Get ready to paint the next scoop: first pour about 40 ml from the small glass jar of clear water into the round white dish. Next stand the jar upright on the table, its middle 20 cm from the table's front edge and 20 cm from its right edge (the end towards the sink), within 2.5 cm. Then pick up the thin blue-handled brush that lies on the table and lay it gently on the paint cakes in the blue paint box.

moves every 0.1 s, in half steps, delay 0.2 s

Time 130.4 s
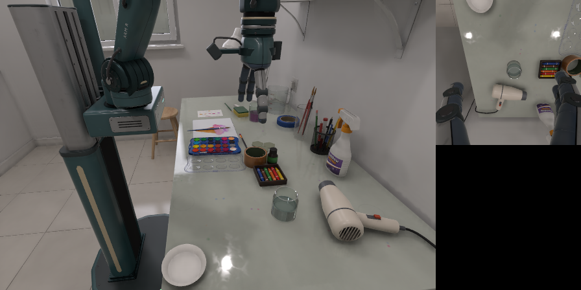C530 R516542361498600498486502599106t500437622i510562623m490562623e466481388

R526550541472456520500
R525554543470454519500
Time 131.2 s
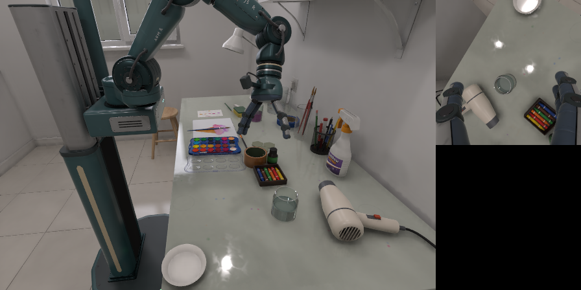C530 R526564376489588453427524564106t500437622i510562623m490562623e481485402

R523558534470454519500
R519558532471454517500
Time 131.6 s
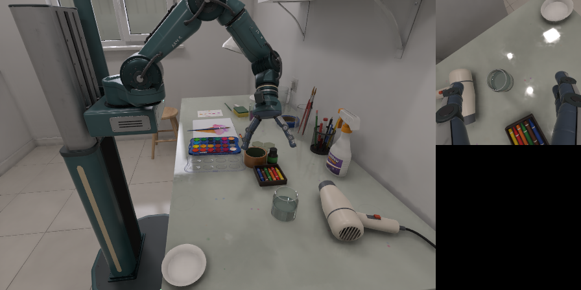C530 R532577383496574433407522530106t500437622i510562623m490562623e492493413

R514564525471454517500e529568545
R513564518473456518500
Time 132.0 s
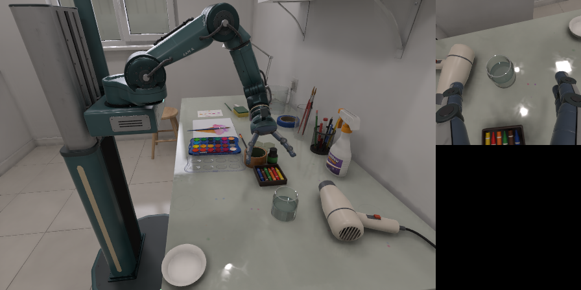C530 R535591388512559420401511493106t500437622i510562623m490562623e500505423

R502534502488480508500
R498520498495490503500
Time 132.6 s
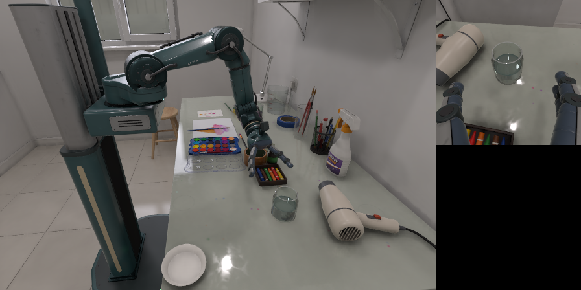C530 R537601390525550417404500471106t500437622i510562623m490562623e504518429

R498498500
hold
R498498498
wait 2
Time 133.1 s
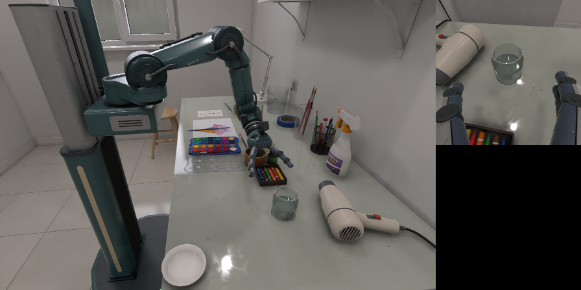C530 R537600390525550417404500471106t500437622i510562623m490562623e504518429

Rt500501500i500499500m500499500
R499504496t500509500i500491500m500491500
R502512488t500507502i500496501m500496501
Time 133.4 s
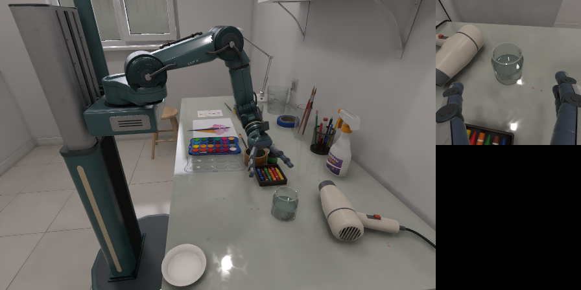C530 R537600389525550417404500471106t500437622i510562623m490562623e504518429

R506524475t500516504i500488503m500488503
R512536463t500502499i500497499m500497499
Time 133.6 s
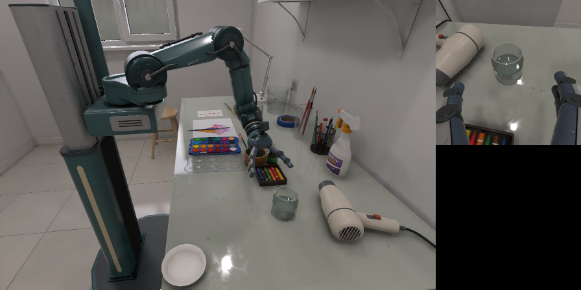C530 R537601389525550417404500471106t500439623i510559624m490559624e504518429

R518548452i500499499m500499499
R523552445t500496497i500501498m500501498
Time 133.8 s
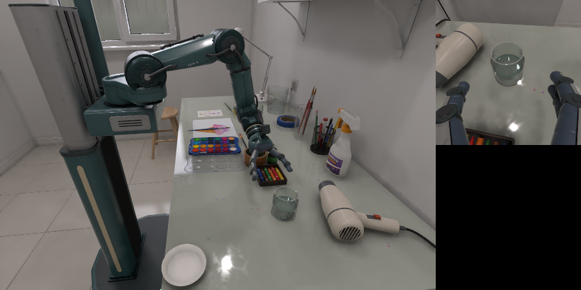C530 R538603387525550417404500471095t500446624i510556625m490556625e505521427

R521544445t500506501i500495501m500495501
R516528452t500522502i500483502m500483502
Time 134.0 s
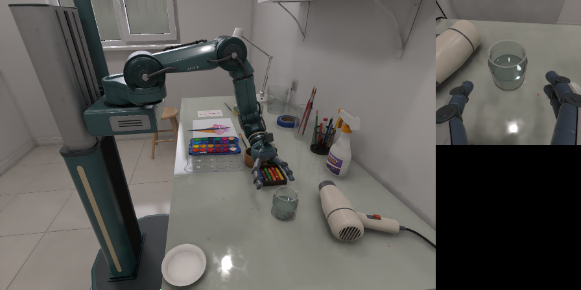C530 R540608382525550417404500472091t500447623i510552624m490552624e507526423

R510514463t500499499i500501499m500501499
R504506476
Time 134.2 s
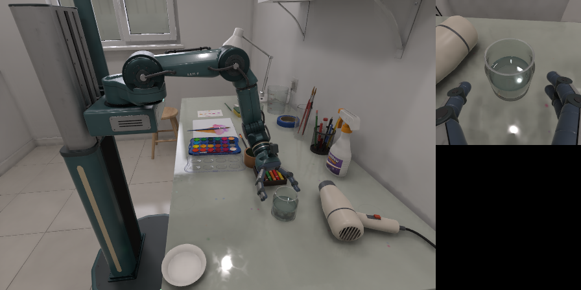C530 R543613376524550417404500472090t500447623i510552624m490552624e508531419

R500502488
Rt500495499m500504499
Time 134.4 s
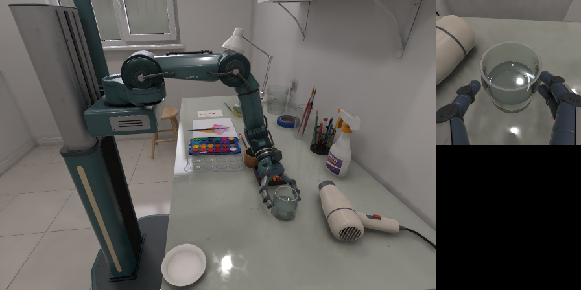C530 R544615372525550417404500471072t500458624i510544625m490544625e509533416

hold
hold
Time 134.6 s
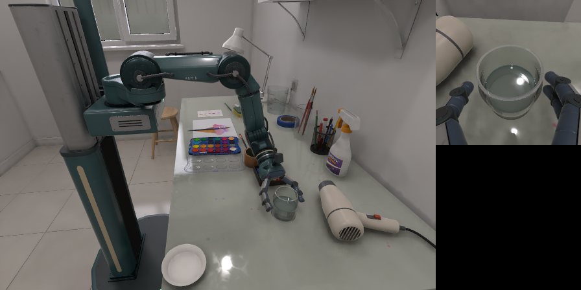C530 R544616370525550417404500471089t500448622i510551623m490551623e508534414

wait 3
R500498502
hold
hold
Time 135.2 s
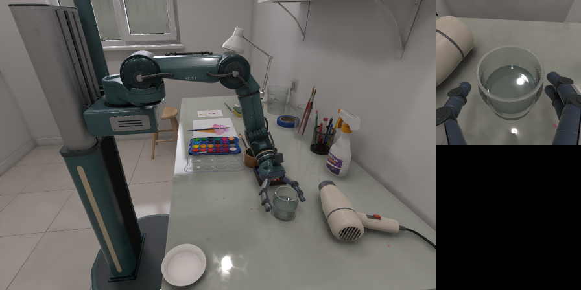C530 R544616370525550417404500471092t500446622i510553623m490552623e508534414

hold
Rt500506500i500494500m500495500
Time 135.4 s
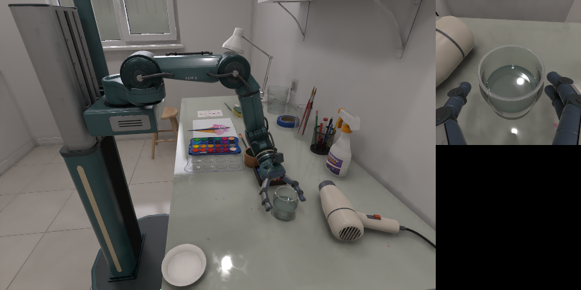C530 R544616370525550417404500471092t500446622i510553623m490552623e509534414

hold
Rt500505500i500494500m500495500
Ri500494500m500495500
Ri500494500m500495500
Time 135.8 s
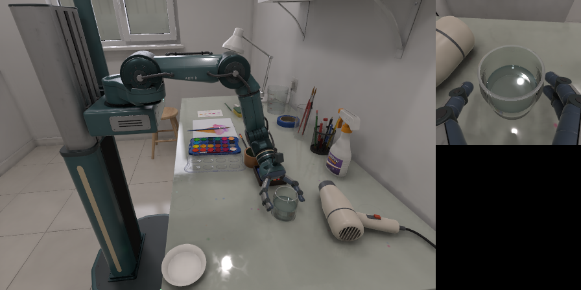C530 R544616370525550417404500471084t500450622i510548623m490549623e509534414

Rt500502500i500494500m500495500
Rt500503500i500494500m500495500
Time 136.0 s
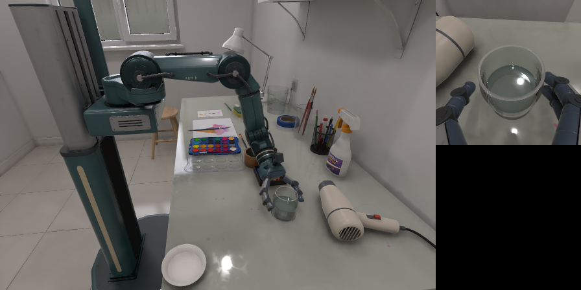C530 R544616370525550417404500471081t500452622i510546623m490547623e509534414

Rt500504500i500499500m500495500
Rt500504500m500495500
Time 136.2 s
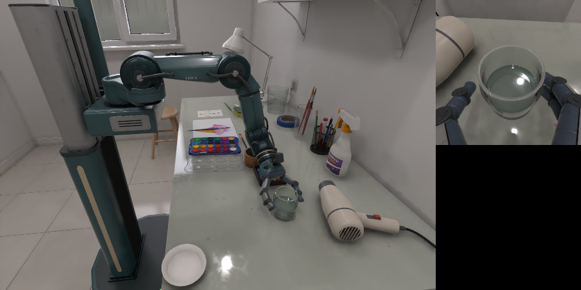C530 R544616370525550417404500471076t500453622i510543623m490543623e509534414

Rt500504500m500495500
Rt500504500m500500501
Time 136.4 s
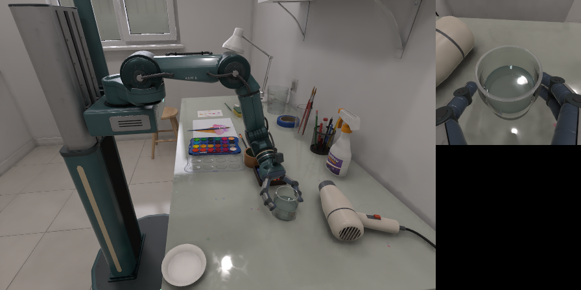C530 R544616370525550417404500471071t500455622i510541623m490541623e508534414

Rt500504500m500501500
Rt500504500
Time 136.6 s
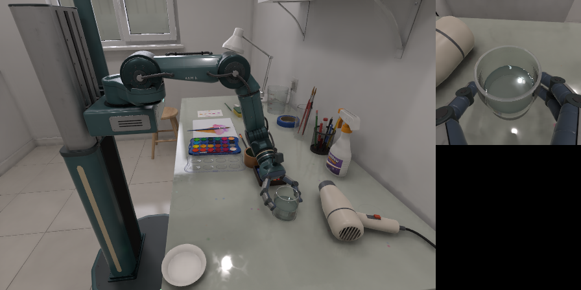C530 R544616370525550417404500471069t500457622i510541623m490539623e508534414

Rt500504500i500495500m500496499
Rt500518498i500484499m500484499
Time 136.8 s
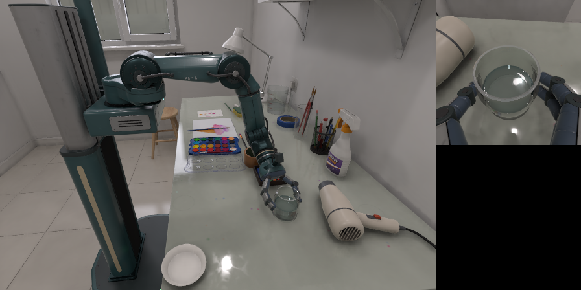C530 R544616370525550417404500471067t500459622i510541623m490539623e509534415

Rt500531493i500474497m500474496
Rt500535490i500473495m500472495
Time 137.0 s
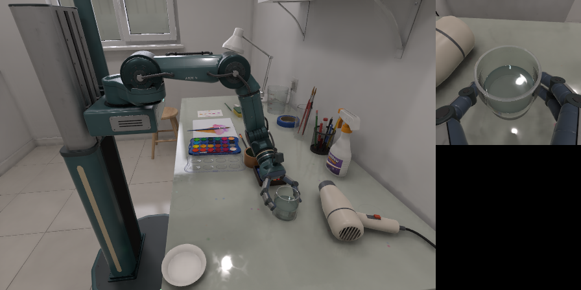C530 R544616370525550417404500471065t500460622i510541623m490539623e509534415

Rt500538488i500471494m500470493
Ri500471494m500469493
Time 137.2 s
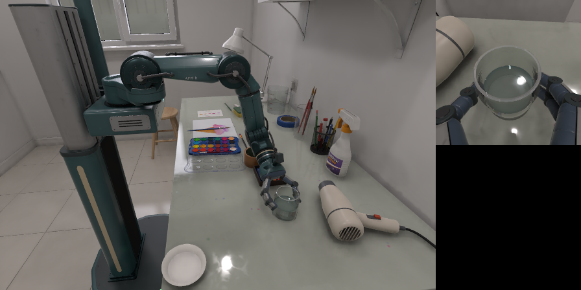C530 R544616370525550417404500471061t500462622i510537623m490537623e509534414

hold
Ri500470494
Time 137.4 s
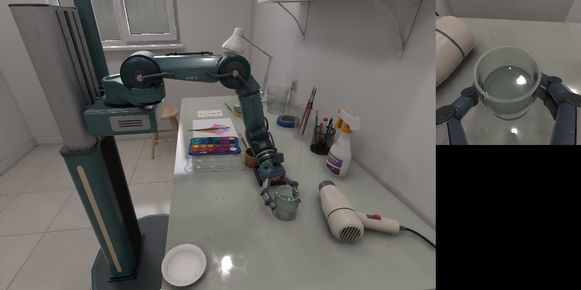C530 R544616370525550417404500471060t500463622i510537623m490537623e509534414

R496494499
R494484499
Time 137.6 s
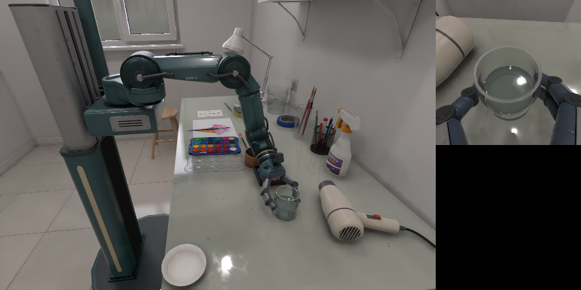C530 R544616370525550417404500471060t500463622i510537623m490537623e509534414

R491468494
R484452489
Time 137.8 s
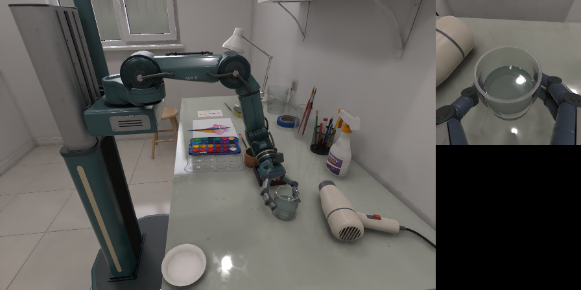C530 R544616370525550417404500471060t500463622i510537623m490537623e508534414

R465448476500502498500
R442460460503508494500
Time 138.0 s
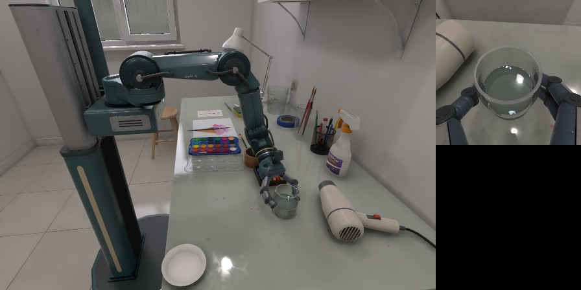C530 R544613370525550417404500471060t500463622i510537623m490537623e508531414

R433478452506516489500e468470462
R438490457509522483500
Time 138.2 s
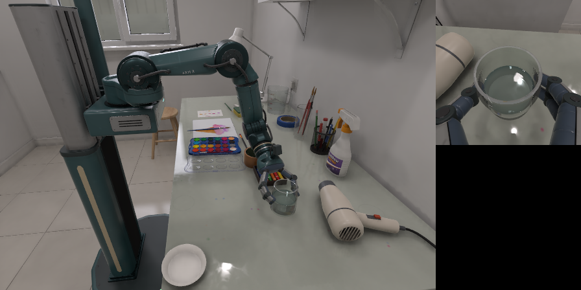C530 R541607368525550417404501471060t500463622i510537623m490537623e506525412

R447494465509526481500
R451494467510530479500
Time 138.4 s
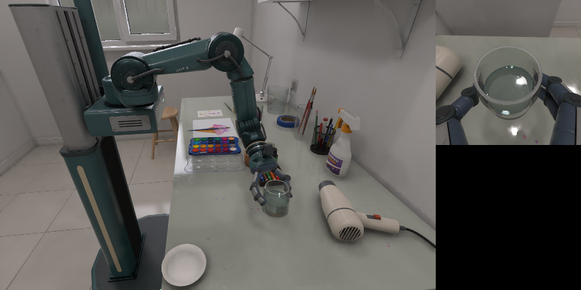C530 R533605362523551417403505477060t500463622i510537623m490537623e502521408

R451496467510530479500
R453496468512528478500
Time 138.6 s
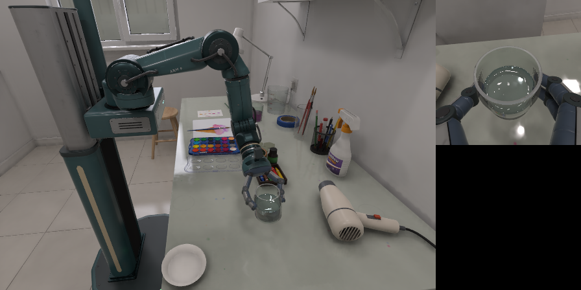C530 R528604358519553417402513486060t500463622i510537623m490537623e500519405

R455498468512528478500
R457498468510530479500
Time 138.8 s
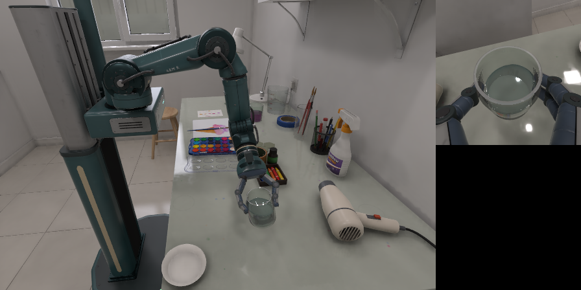C530 R522604355514555417402521497060t500463622i510537623m490537623e498518401

R457498468510530479500
R457496468511528480500
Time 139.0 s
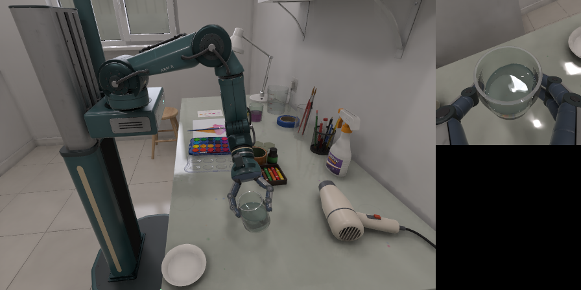C530 R519604352511557418404527506060t500463622i510537623m490537623e495516398

R457494468511528480500
R455494468511528480500
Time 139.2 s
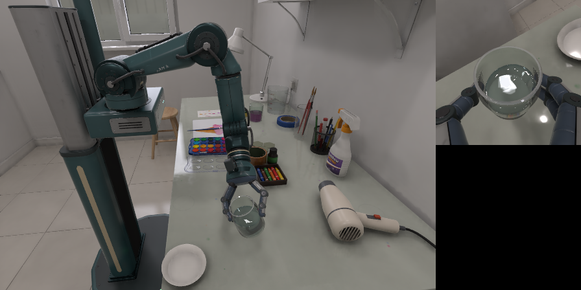C530 R513604348506560420409535520060t500463622i510537623m490537623e493515395

R453494466510528477500
R453498464510528477500
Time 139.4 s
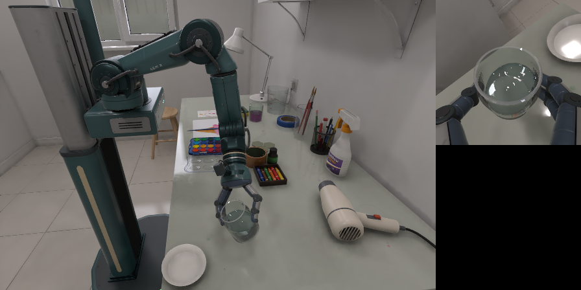C530 R508604344502563422414541531060t500463622i510537623m490537623e490513391

R453502464509526481500
R451510464509522485500
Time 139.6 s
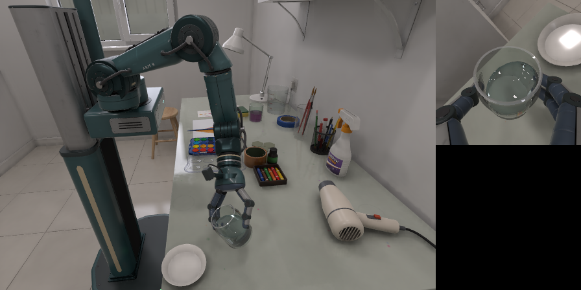C530 R504604341499566425422547541060t500463622i510537623m490537623e487511387

R457514468506514489500e461508467
R469510479
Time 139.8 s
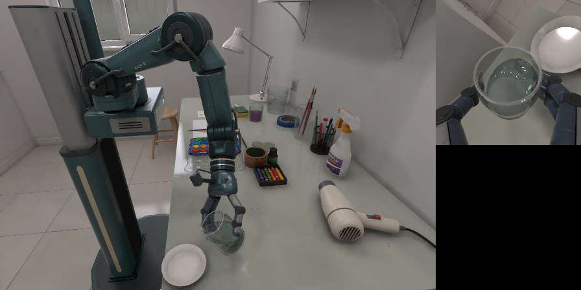C530 R499604336497569427430550550060t500463622i510537623m490537623e483511383

R481504491500502498500
R494502499
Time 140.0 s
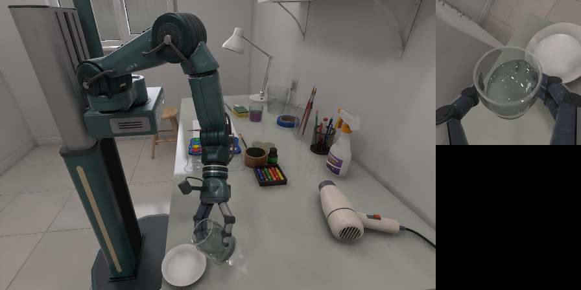C530 R494606333496571429435552556060t500463622i510537623m490537623e479511379

hold
hold
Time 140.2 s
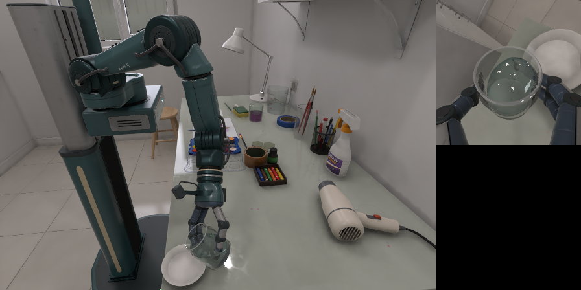C530 R492607331496571430436552556060t500463622i510537623m490537623e477512378

hold
hold
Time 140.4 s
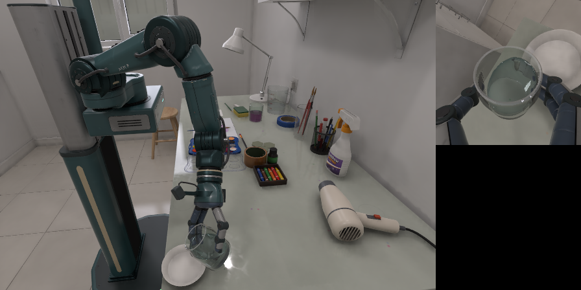C530 R492607331496571430436552557060t500463622i510537623m490537623e477512378

hold
hold
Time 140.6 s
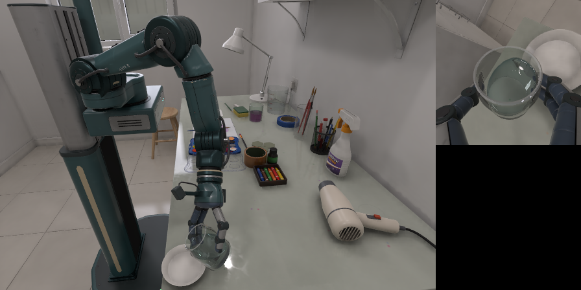C530 R492607331496571430436552557060t500463622i510537623m490537623e477512378

hold
hold
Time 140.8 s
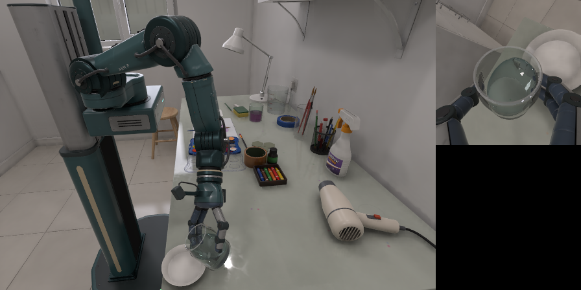C530 R492607331496571430436552557060t500463622i510537623m490537623e477512378

hold
hold
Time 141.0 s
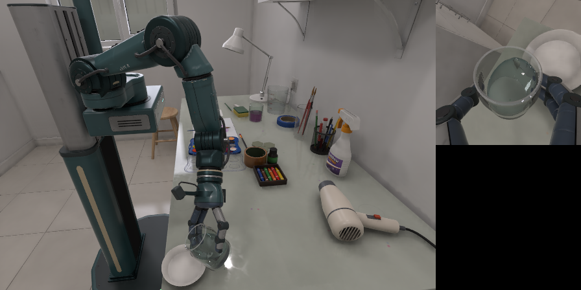C530 R492607331496571430436552557060t500463622i510537623m490537623e477512378

R501502496500510488500
R502504490500522476500
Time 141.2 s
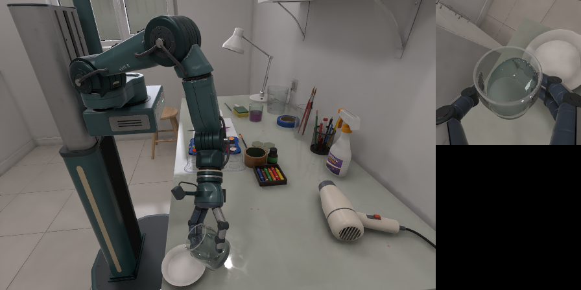C530 R492607331496571430436552557060t500463622i510537623m490537623e477512378

R500508488497532467500
R498508486494538463500
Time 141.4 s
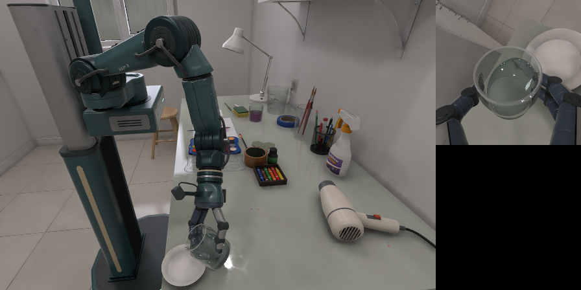C530 R492607331496571430439554558060t500463622i510537623m490537623e477512377

R496508487490538462500
R494506487490534464500e512512492
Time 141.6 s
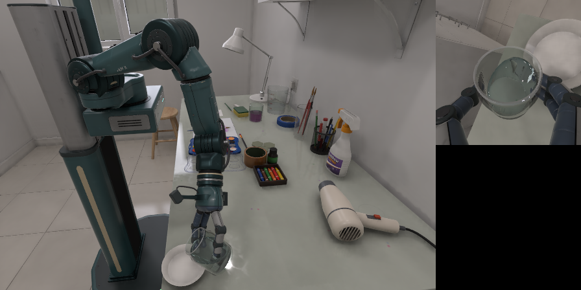C530 R492608329496571430453561564060t500463622i510537623m490537623e476514376

R493502491489528470500
R495500493489522478500
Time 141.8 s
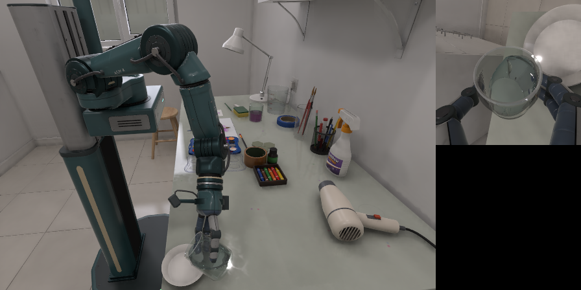C530 R492609327496569428472568567059t500463622i510537623m490537623e475516376

R495500495492514485500
R496498497494510489500e511504498
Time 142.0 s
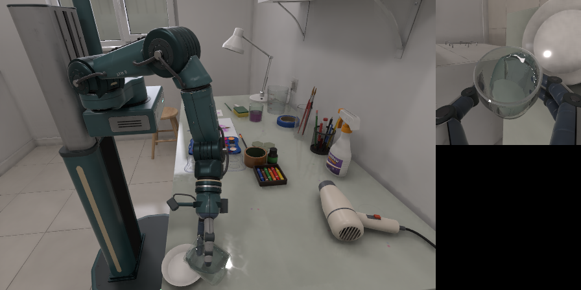C530 R491610326496567426488573567059t500463622i510537623m490537623e477517375

R496498499495508491500
R498500500495506491500
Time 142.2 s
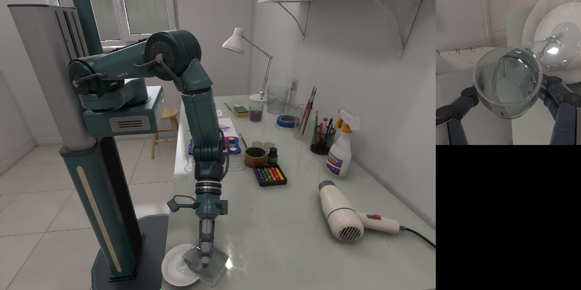C530 R491610325495565424495576565059t500463622i510537623m490537623e477519375

R496498499495506493500
R496498499495506493500
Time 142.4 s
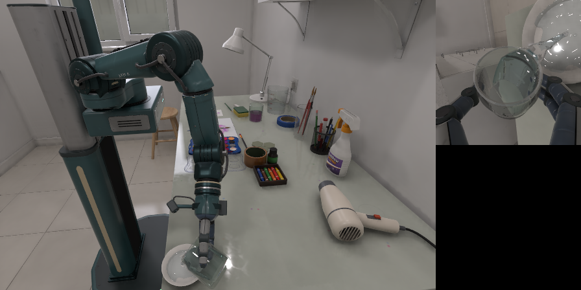C530 R490610325495564423501577564059t500463622i510537623m490537623e478519375

R498498502497504495500
hold
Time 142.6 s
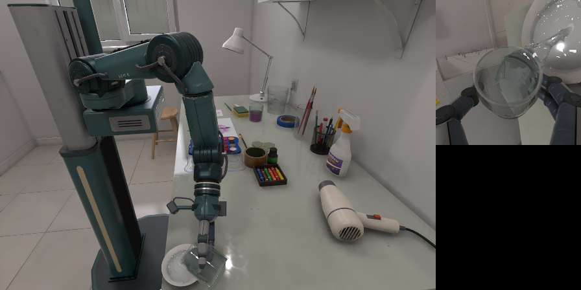C530 R490610324495562422504578562059t500463622i510537623m490537623e478519375

R501498504505492509500
R503498507511482520500
